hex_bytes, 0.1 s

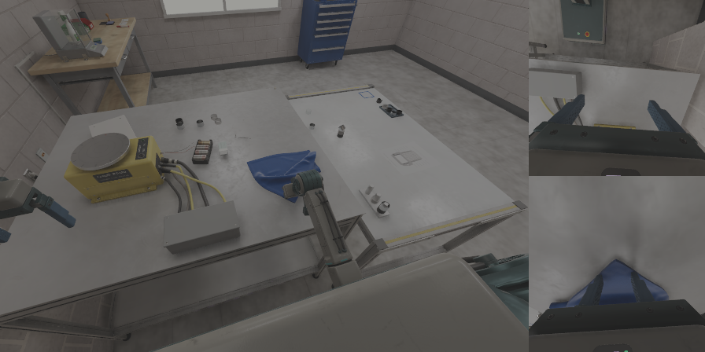R 116 699 501, -11 90 42, -97 0 -26, 48. L -473 400 199, 0 100 0, -96 0 -28, 110. Camera 1621, 0 76 65, 100 0 0

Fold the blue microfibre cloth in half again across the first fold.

7EF802809800800800A52800800800800800800000
